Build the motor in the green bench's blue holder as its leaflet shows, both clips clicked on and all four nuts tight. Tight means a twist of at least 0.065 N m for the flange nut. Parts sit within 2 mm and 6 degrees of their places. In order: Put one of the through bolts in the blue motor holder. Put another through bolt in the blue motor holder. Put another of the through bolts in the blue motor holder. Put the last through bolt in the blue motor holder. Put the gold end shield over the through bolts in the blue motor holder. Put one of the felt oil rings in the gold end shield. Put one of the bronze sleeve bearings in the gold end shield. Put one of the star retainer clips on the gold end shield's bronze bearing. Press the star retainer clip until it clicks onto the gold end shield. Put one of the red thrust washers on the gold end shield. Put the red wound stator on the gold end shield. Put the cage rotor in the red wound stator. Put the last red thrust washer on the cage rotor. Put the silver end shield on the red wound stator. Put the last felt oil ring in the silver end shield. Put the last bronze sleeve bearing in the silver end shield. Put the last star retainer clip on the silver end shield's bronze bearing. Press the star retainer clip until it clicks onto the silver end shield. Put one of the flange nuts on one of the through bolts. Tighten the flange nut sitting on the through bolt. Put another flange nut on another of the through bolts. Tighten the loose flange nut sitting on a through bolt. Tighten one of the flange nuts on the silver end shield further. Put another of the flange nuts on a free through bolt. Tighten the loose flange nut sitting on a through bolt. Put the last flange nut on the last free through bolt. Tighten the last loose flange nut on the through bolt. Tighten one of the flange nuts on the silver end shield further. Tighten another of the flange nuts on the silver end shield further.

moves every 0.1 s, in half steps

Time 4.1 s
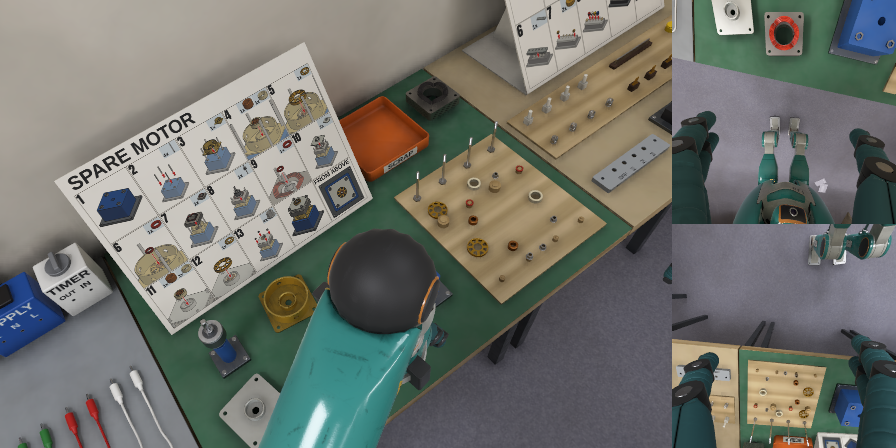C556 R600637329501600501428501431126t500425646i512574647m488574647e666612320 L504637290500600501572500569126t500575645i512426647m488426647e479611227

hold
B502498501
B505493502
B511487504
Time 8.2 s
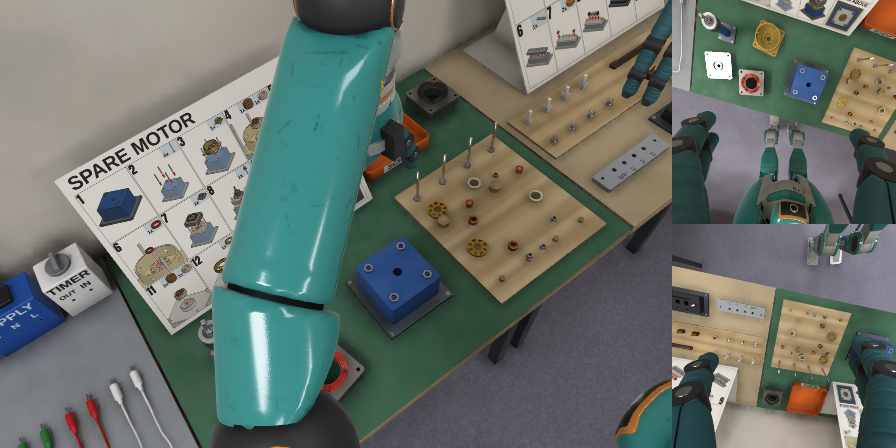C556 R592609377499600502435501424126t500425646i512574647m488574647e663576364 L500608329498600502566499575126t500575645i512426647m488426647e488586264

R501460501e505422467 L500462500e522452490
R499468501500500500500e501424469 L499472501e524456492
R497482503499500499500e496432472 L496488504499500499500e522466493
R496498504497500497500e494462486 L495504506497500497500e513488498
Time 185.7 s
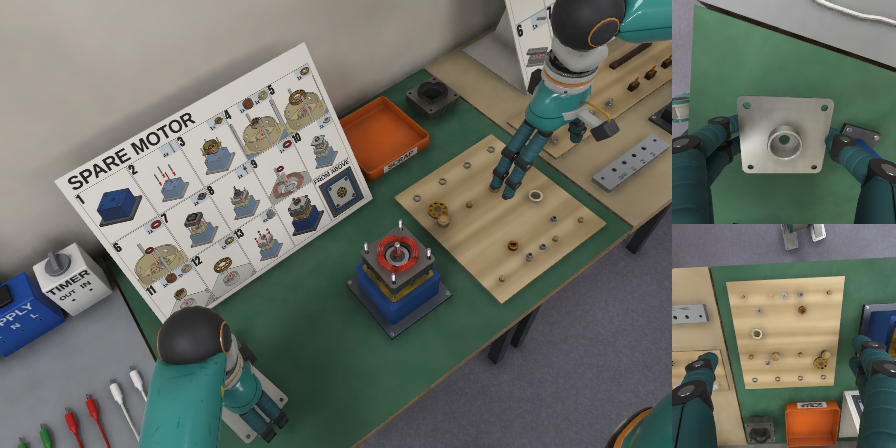C556 R563651374500600500418500443126t500425646i512574647m488574647e634611387 L454683300500600500425500567069t500546645i512460646m488459646e465620227

hold
hold
L519482517500504500500
L542468534500506500500
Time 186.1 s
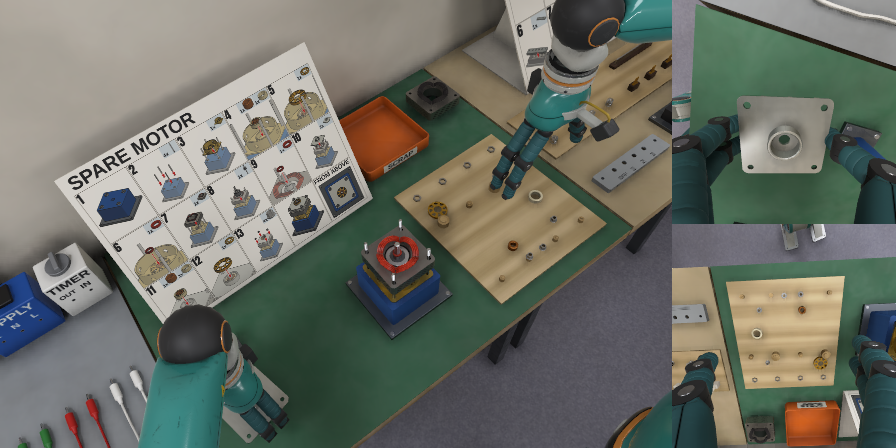C556 R563651374500600500418500443126t500425646i512574647m488574647e634611387 L455682301500600500426500567069t500546645i512460646m488459646e465620227

L558456549500506500500
L562450553500508500500
L564446557500508500500e517468556
L565446556500508500500e520468561
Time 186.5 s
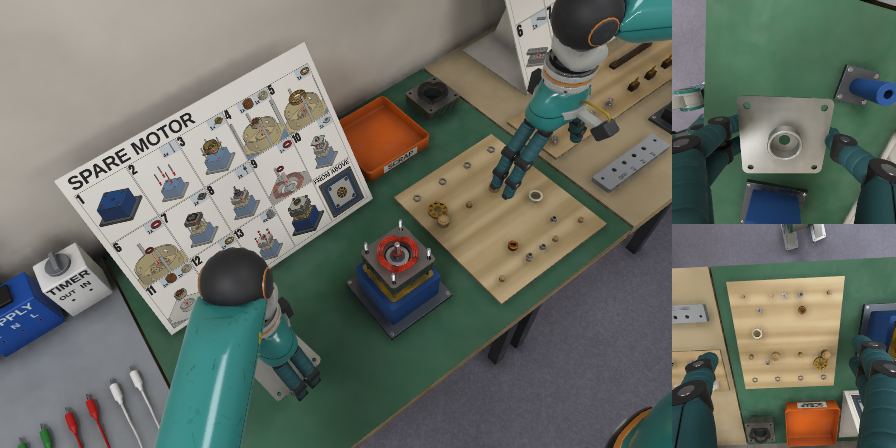C556 R563651374500600500418500443126t500425646i512574647m488574647e634611387 L468672312500600500430500571069t500546645i512460646m488459646e467615238

L567446557500508500500
L565450556499508499500
L565448556500508500500
L565448556500508500500
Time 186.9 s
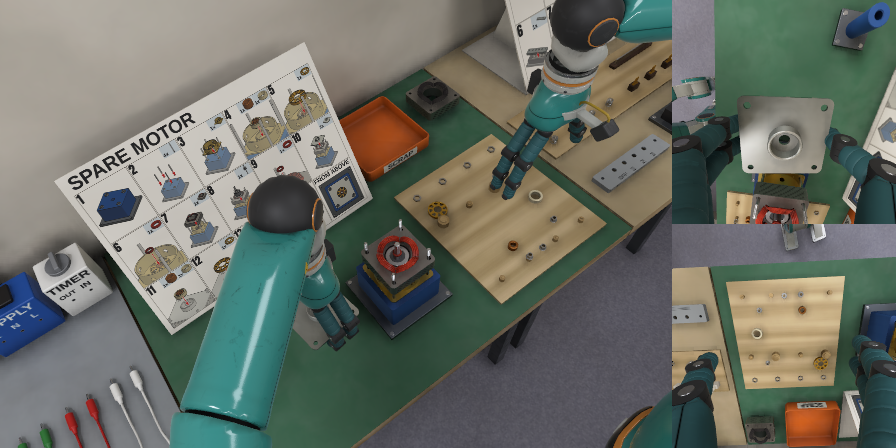C556 R563651374500600500418500443126t500425646i512574647m488574647e634610387 L483660325500600500434500575069t500546645i512460646m488459646e473609252

L567450557500510500500
L570456560500510500500
L573472562500508500500
L574488564500508500500
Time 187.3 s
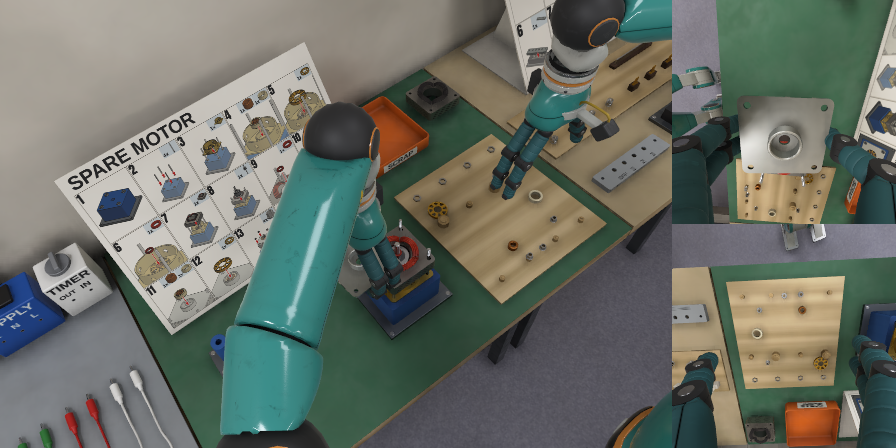C556 R563651374500600500418500443126t500425646i512574647m488574647e634610387 L498651338500600499440501580069t500546645i512460646m488459646e483605267

L571498561503508500500
L562504553503506500500
L540518533
L518532513500502500500
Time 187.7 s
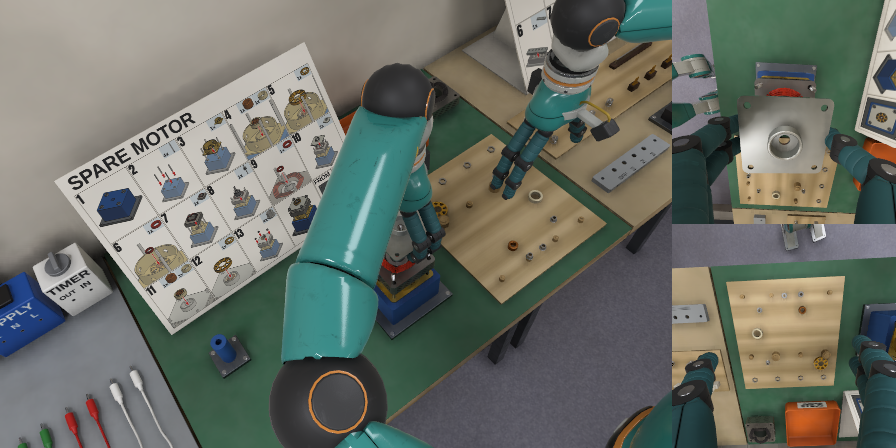C556 R563651374500600500418500443126t500425646i512574647m488574647e634610387 L511652349500600500443500582069t500546645i512460646m488459646e492606278

L503526503
hold
hold
hold
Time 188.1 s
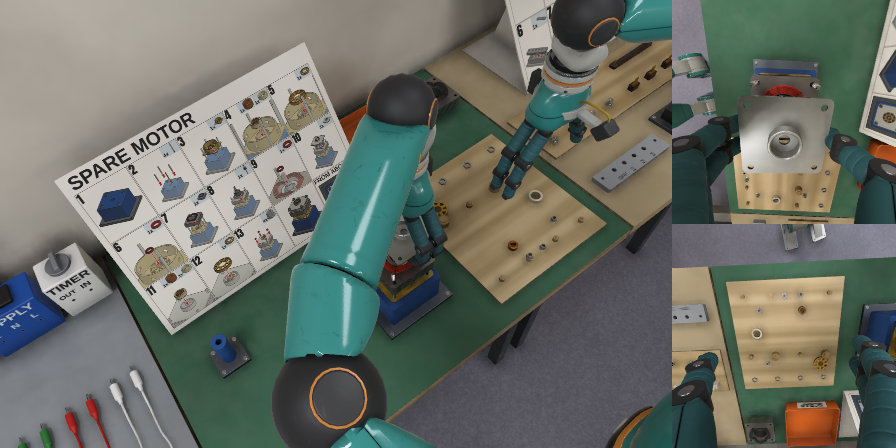C556 R563651374500600500418500443126t500425646i512574647m488574647e634610387 L511656349500600500444500583069t500546645i512460646m488459646e492608278

L494500495504500501500
L491500489507500501500e482494478
L488500487508500500500e479494476
L488502489507500501500e482496478
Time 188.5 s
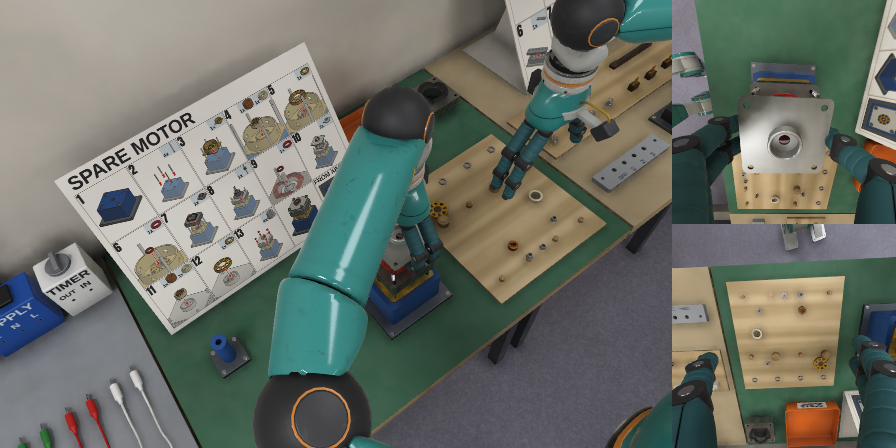C556 R563651374500600500418500443126t500425646i512574647m488574647e634611387 L509656347499600505444496582069t500546645i512460646m488459646e488607275

L493508493e488500487
L497516497e494506497
L499520501e496510499
L499518501e497508500
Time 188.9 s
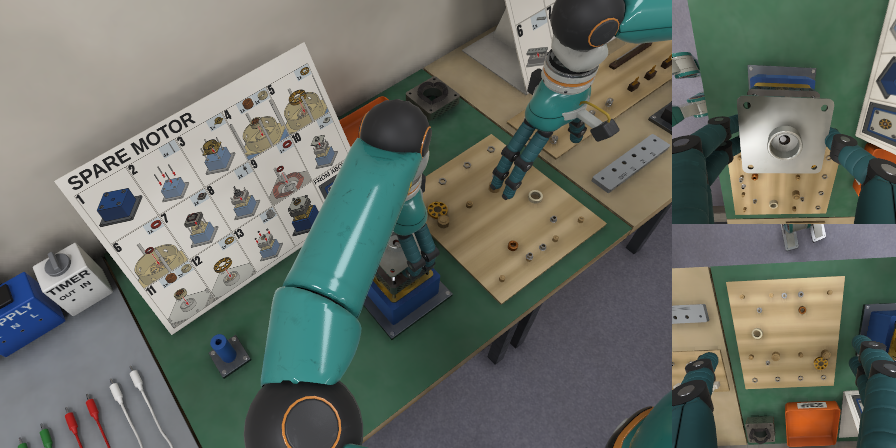C556 R563651374500600500418500443126t500425646i512574647m488574647e634611387 L508659347499600505444495582069t500546645i512460646m488459646e487608273

L501514501
L503512500
L501510499
L500508500
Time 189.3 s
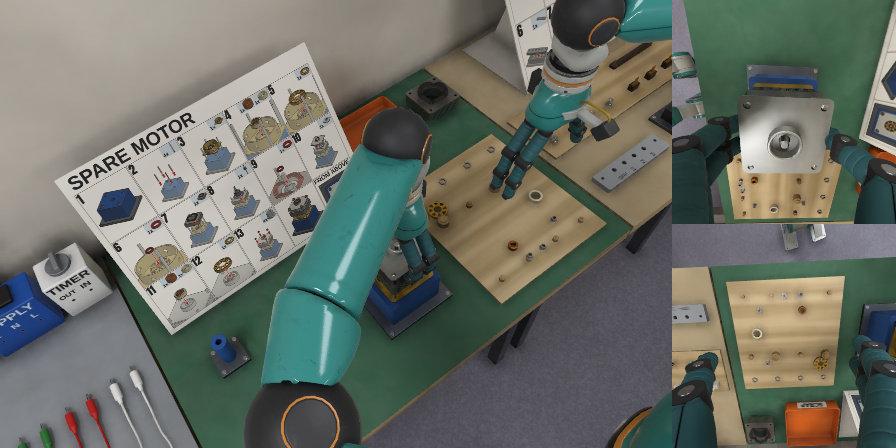C556 R563651374500600500418500443126t500425646i512574647m488574647e634611387 L508662347499600505444495582069t500546645i512460646m488459646e486609273

hold
L500502500
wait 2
L500496500
L500494500
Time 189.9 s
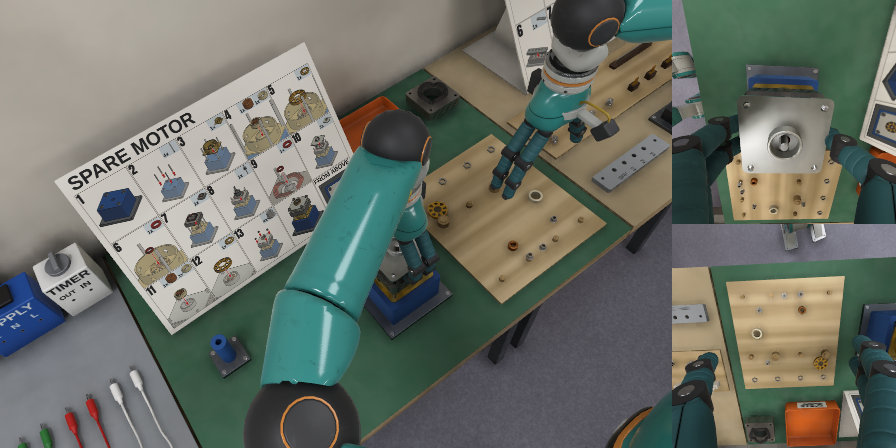C556 R563651374500600500418500443126t500425646i512574647m488574647e634611387 L508662347499600505444495582069t500546645i512460646m488459646e486609273

L500500500
L500508500
L500508500
hold
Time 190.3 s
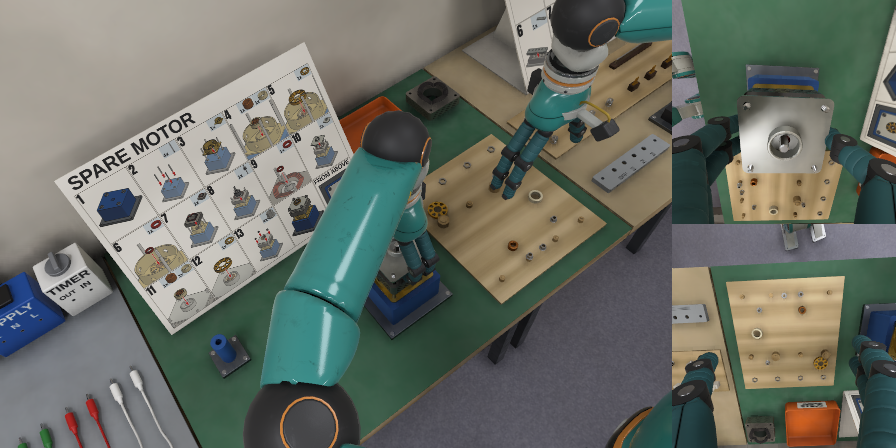C556 R563651374500600500418500443126t500425646i512574647m488574647e634611387 L508663347499600505444495582069t500546645i512460646m488459646e486610273

L500502500
hold
Lt500489499i500509499m500509499
Lt500496500i500503500m500503500
Lt500501500i500499500m500499500
Lt500502500i500498500m500498500
Lt500503500i500496500m500496500
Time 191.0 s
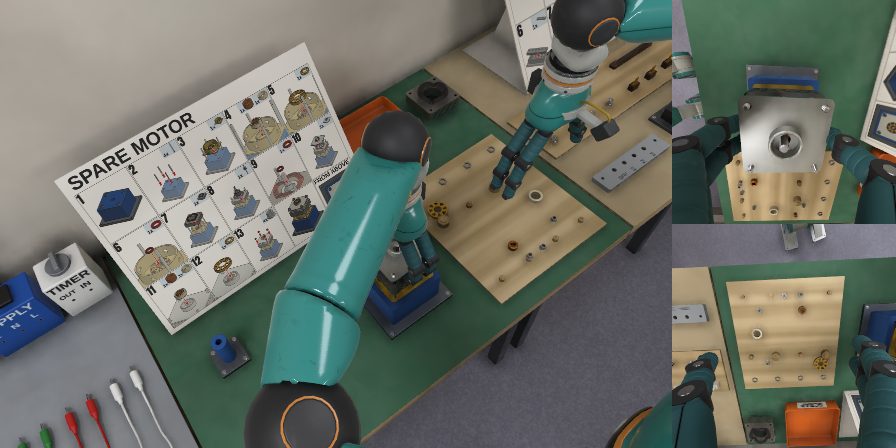C556 R563651374500600500418500443126t500425646i512574647m488574647e634611387 L508663347499600505444495582072t500548645i512459646m488458646e486610273

Lt500503500i500495500m500495500
Lt500511500i500484500m500486500
Li500482500m500486500
Lt500507500i500489500
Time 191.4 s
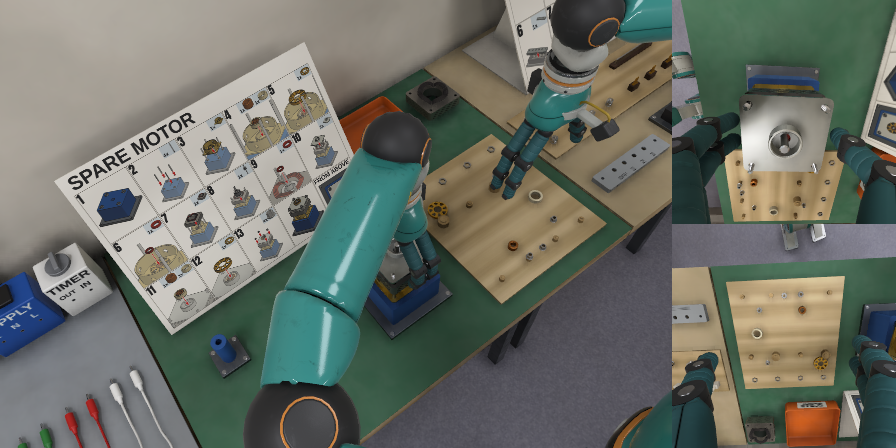C556 R563651374500600500418500443126t500425646i512574647m488574647e634611387 L508663347499600505444495582094t500557646i512445647m488446647e486610273

hold
hold
hold
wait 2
L500498500
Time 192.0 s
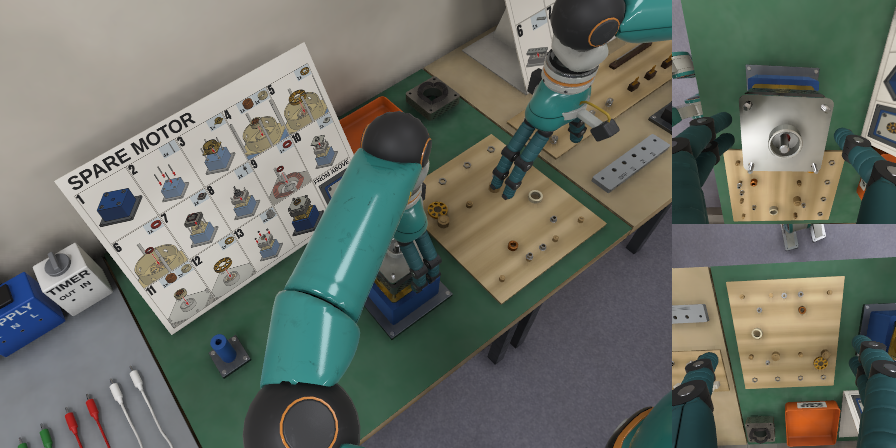C556 R563651374500600500418500443126t500425646i512574647m488574647e634611387 L508663347499600505444495582100t500559646i512441646m488442647e486610273

L500490500
L500478500
L500464500
L500456500
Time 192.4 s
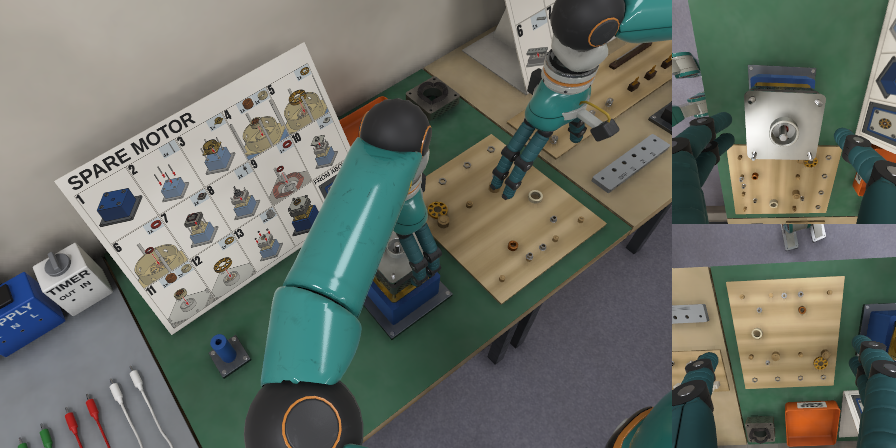C556 R563651374500600500418500443126t500425646i512574647m488574647e634611387 L508657347499600505444495582100t500559646i512441646m488442647e487608273

L500456500
L500464500
L500478500
L500492500
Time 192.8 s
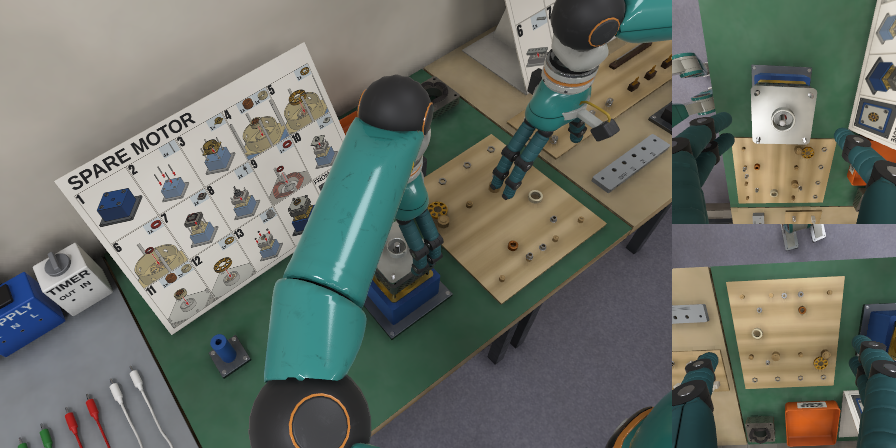C556 R563651374500600500418500443126t500425646i512574647m488574647e634611387 L508651347499600505444495582100t500559646i512441646m488442647e488604273

hold
hold
R506522508t500505500i500496500m500496500 L472500480t500503500i500498500m500497500
R512544516t500512500i500488500m500488500 L441500461499500499500t500511500i500489500m500489500
R514554520m500488500 L416500447t500512501i500488501m500488501
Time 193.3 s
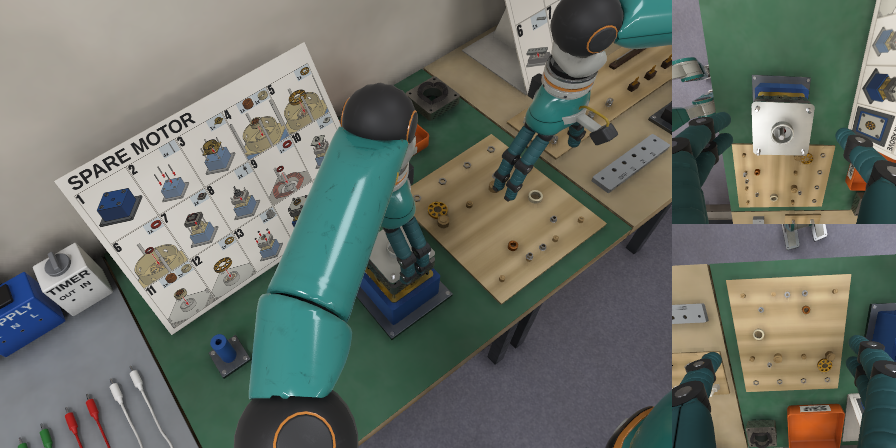C556 R564655376500600500418500443121t500430646i512569647m488568647e636612387 L502651343499600505443495582108t500563646i512438647m488438647e484605269

R514554520t500509499i500490499m500489499 L404498439499500499500i500488500m500488500
R515554522t500507499i500490499m500489499 L400500435497500500500t500507500
R515554522t500506500i500489500m500489500 L401500433496500499500
R517554520t500506500i500488500m500487500 L401500433496500499500e471502436
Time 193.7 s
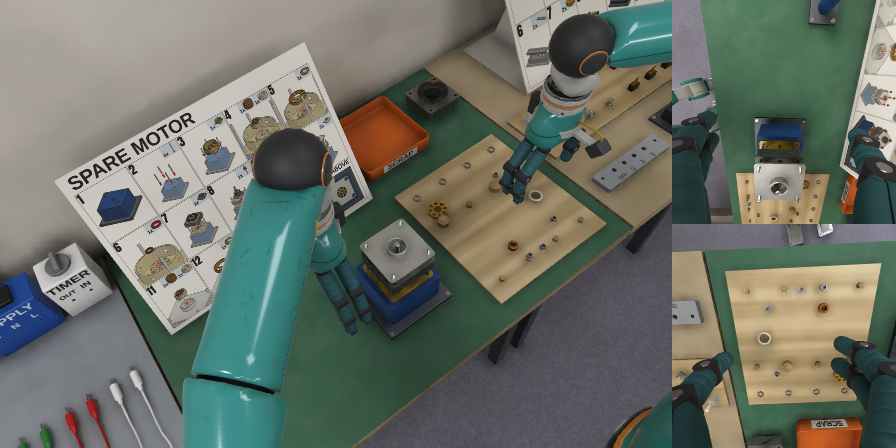C556 R567667380500600499418500443096t500441646i512555646m488554646e641615387 L481650329500600504444497582126t500575646i512426647m488426647e475607254

R517556520t500507500i500488498m500487496 L398500434
R515554522t500508500i500488494m500488492 L400498435497500500500
R514554520t500508500i500487488m500486485 L401500436496500502500
R514552520t500509499i500488486m500488488e511502497 L412500443496500502500
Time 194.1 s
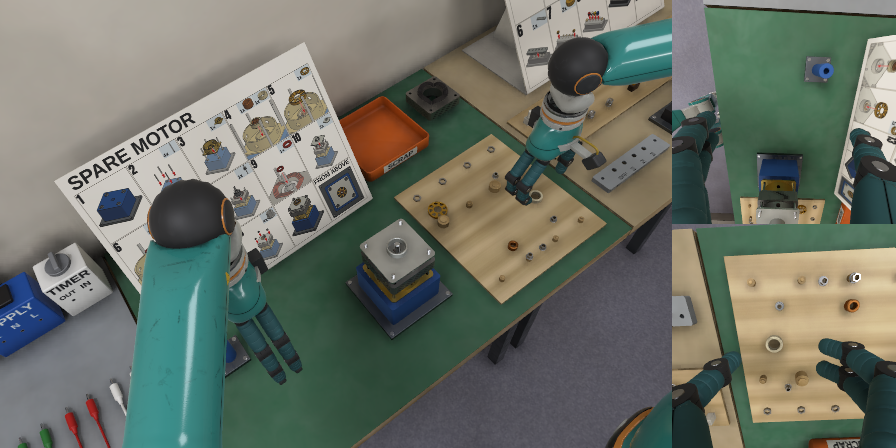C556 R571679385500600499418500443070t500450646i512538641m488536638e645618387 L460650314500600501444499583126t500576646i512426647m488426647e470608241

R515548519t500509495i500489490m500489492 L429500453
R509528511t500510491i500490495m500490497 L462500474
Rt500510487i500490498m500494499 L488502492
Rt500511488i500495500m500495500
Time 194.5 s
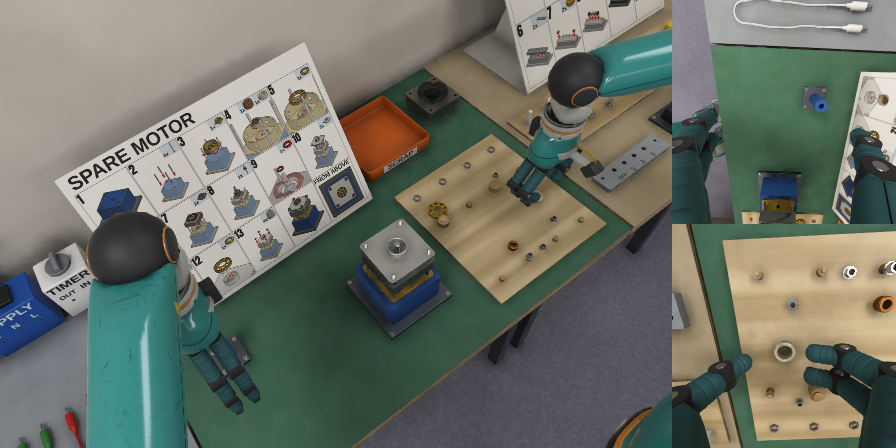C556 R572686387500600499418500443044t500463637i512525631m488524630e646618386 L450650307500600501444500583126t500576646i512426647m488426647e469609237

Rt500509492i500496500 L500500500
Rt500507497
R499506501501500499500t500506500
R497518503t500505500
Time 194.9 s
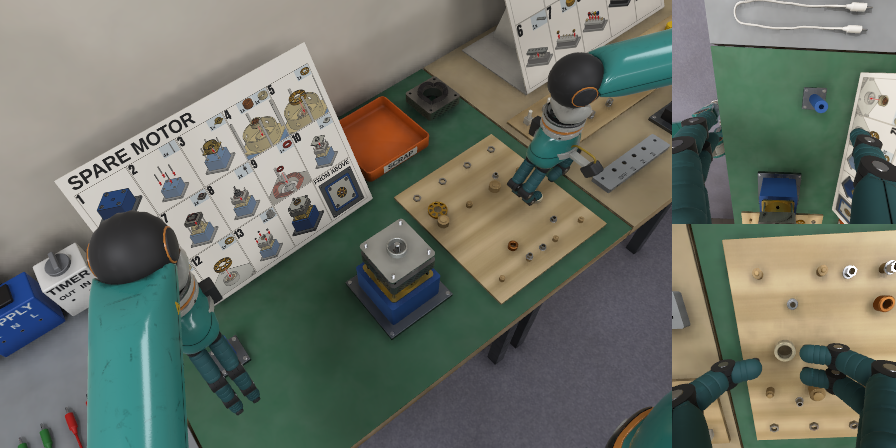C556 R572686388500600500418500443031t500473629i512521631m488521631e646619387 L450650307500600500444500583126t500576646i512426647m488426647e469609237

R496524502t500504500
R499522501t500504499i500498499m500498499
R500518500t500501500i500499500m500499500
R500516500t500502499i500498499m500498499
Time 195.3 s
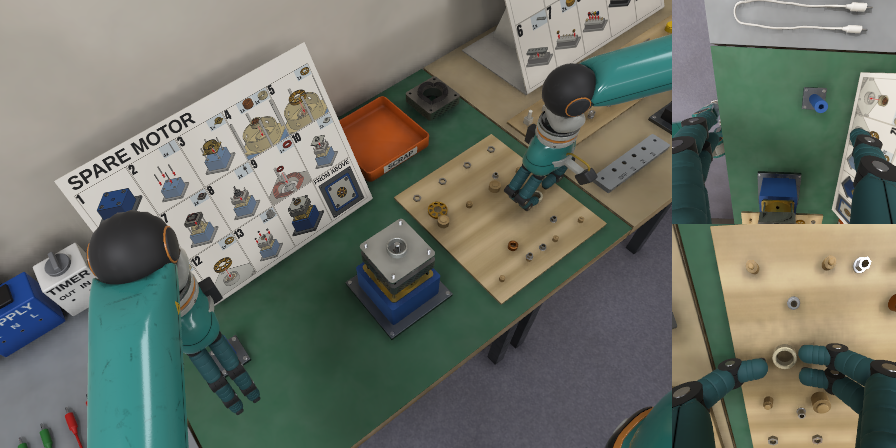C556 R572691388501600500418501443026t500477629i512520630m488520630e645620387 L450650307500600500444500583126t500576646i512426647m488426647e469609237

R500512500t500501500i500501500m500501500
hold
hold
Rt500504501i500496501m500496501
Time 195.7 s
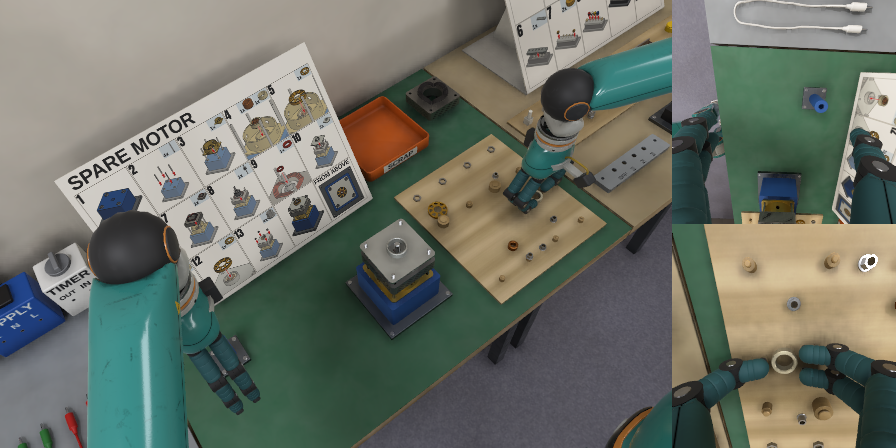C556 R572692388501600500418501443025t500478629i512521630m488521630e645620387 L450650307500600500444500583126t500576646i512426647m488426647e469609237

Rt500505500
Ri500495500m500495500
Rt500503500i500495500m500495500
Rt500503500i500495500m500495500
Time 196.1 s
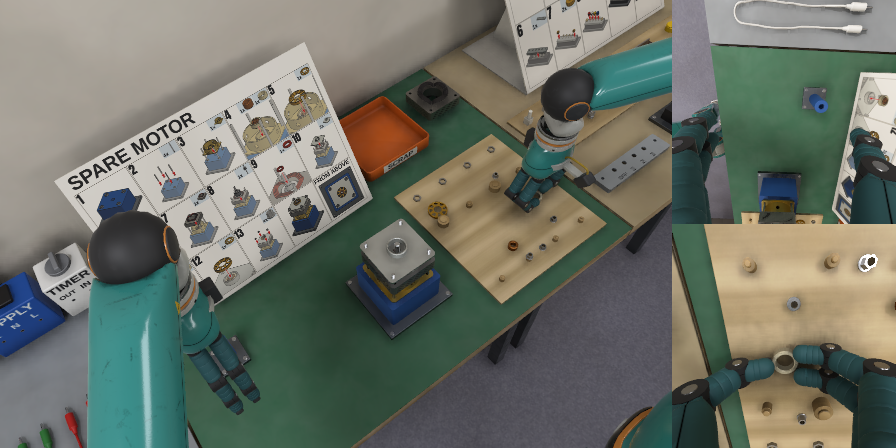C556 R572692388501600500418501443015t500483630i512515631m488515631e645620387 L450650307500600500444500583126t500576646i512426647m488426647e469609237

Ri500495500m500495500
Rt500500499i500499499m500499499
Rt500501498i500498498m500498498
hold
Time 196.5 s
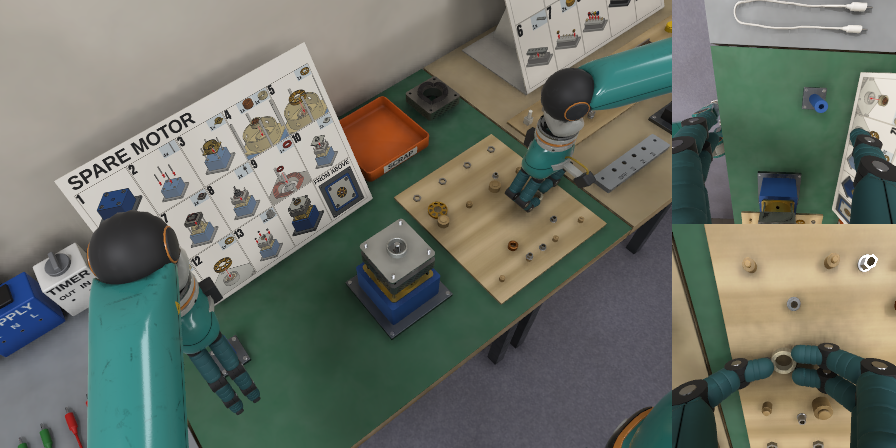C556 R572692388501600500418501443015t500482629i512514631m488514631e645620387 L450650307500600500444500583126t500576646i512426647m488426647e469609237

Rt500504499i500497499m500497499
R500498500
R500492500
R500482500t500503498
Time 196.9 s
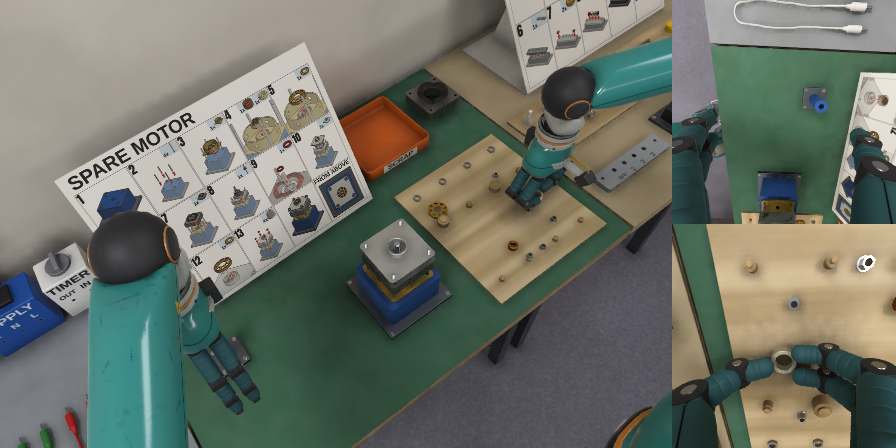C556 R572691388501600500418501443014t500483630i512514631m488514631e645620387 L450650307500600500444500583126t500576646i512426647m488426647e469609237

R500470500
R500464500
R500476500
hold
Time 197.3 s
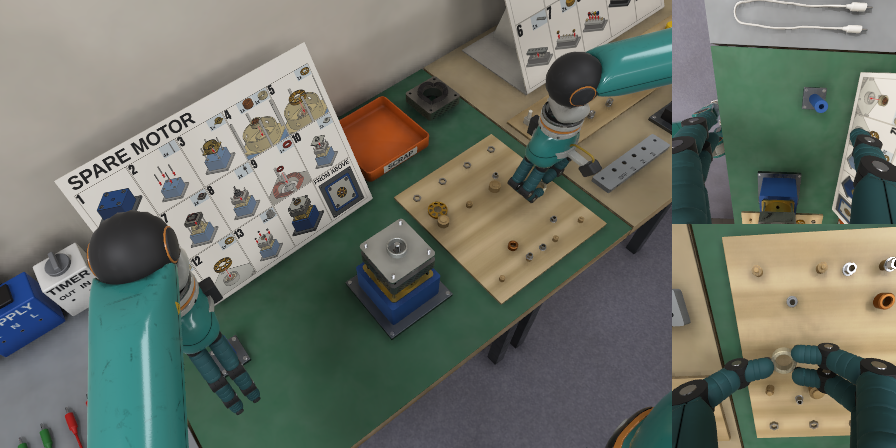C556 R572686388500600500418500443015t500482630i512514631m488514631e646619387 L450650307500600500444500583126t500576646i512426647m488426647e469609237

hold
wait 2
R475486483
R449468467
R431458457
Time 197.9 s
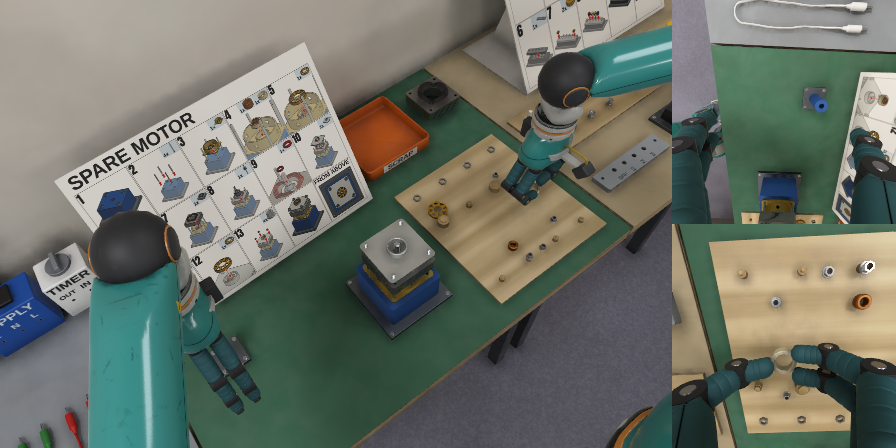C556 R567682384500600500418500443015t500482630i512514631m488514631e640619388 L450650307500600500444500583126t500576646i512426647m488426647e469609237

R425454452
R421452451e417484509
R421450451
R422450449
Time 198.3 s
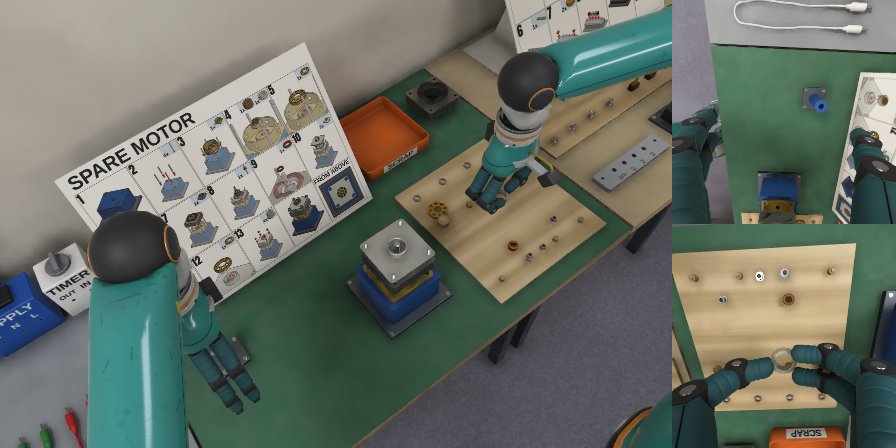C556 R550672374501600500418501443015t500482630i512514631m488514631e622616390 L450650307500600500444500583126t500576646i512426647m488426647e469609237

R422452449
R421452451
R421452451
R421454448e413474471
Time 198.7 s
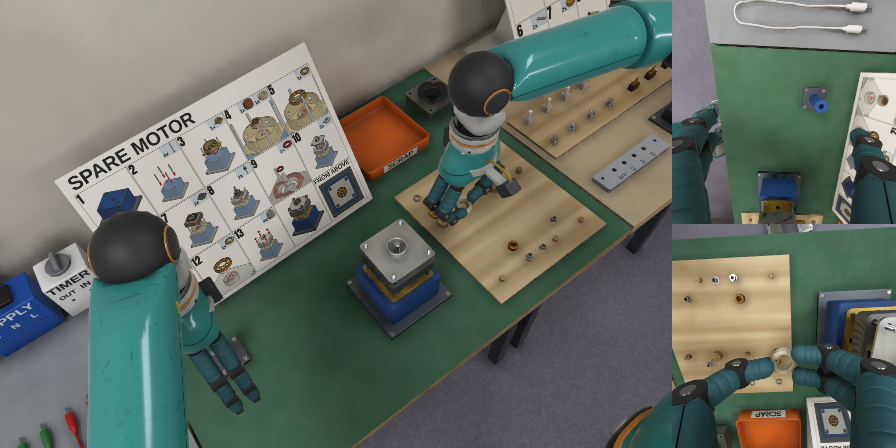C556 R533661363501600500418501443014t500482630i512514631m488514631e602613387 L450650307500600500444500583126t500576646i512426647m488426647e469609237

R421458448501500501500e414472464
R416470447e413484460
R418488448e415492457
R432504458
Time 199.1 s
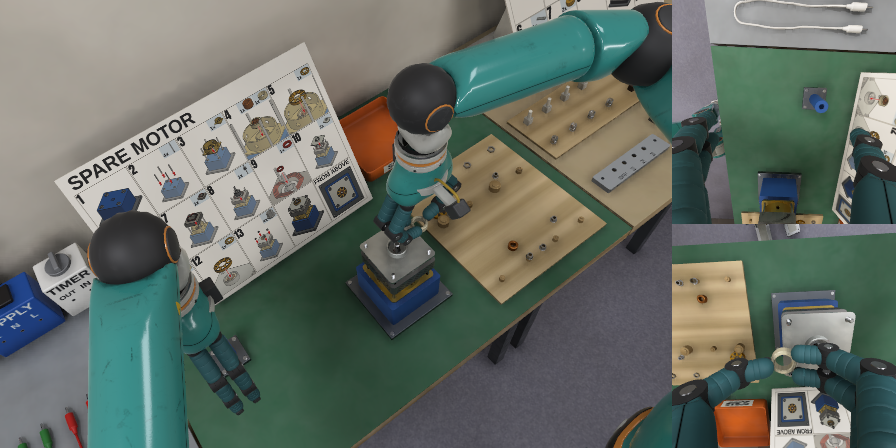C556 R515655351501600500418501443014t500482630i512514631m488514631e583609378 L450651307500600500444500583126t500576646i512426647m488426647e469609237

R455510473
R479510487
hold
hold
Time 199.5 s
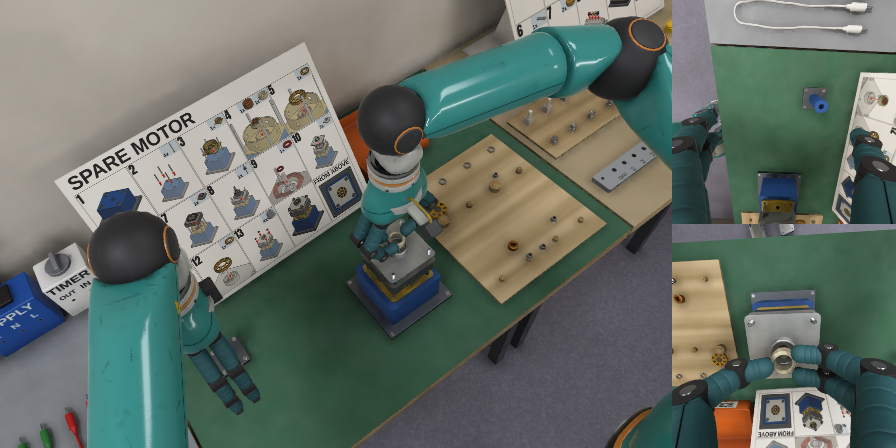C556 R509656347501600500418501443014t500482630i512514631m488514631e577609375 L450650307500600500444500583126t500576646i512426647m488426647e469609237

hold
R500502500
R500506500
R500512500
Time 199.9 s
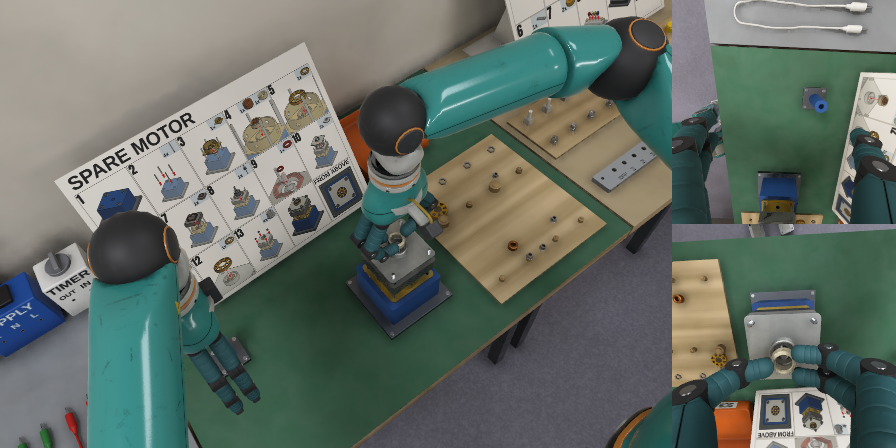C556 R509657347500600500418500443014t500482630i512514631m488514631e577610375 L450650307500600500444500583126t500576646i512426647m488426647e469609237

R501516501
R500516500
R500512500
hold
